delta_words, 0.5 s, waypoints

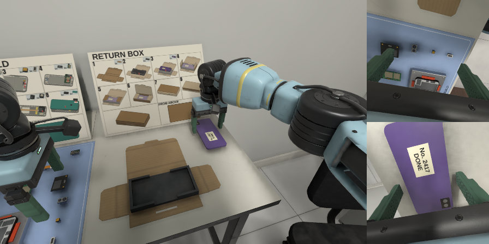R 88 414 513, 0 100 -1, -96 0 -27, 92. L -282 339 215, -1 100 -1, 28 0 -96, 110. Base. Camera 446, 0 61 80, 100 0 0

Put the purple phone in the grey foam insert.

R right 1 down 6 ccw 1 close 26 B500500500
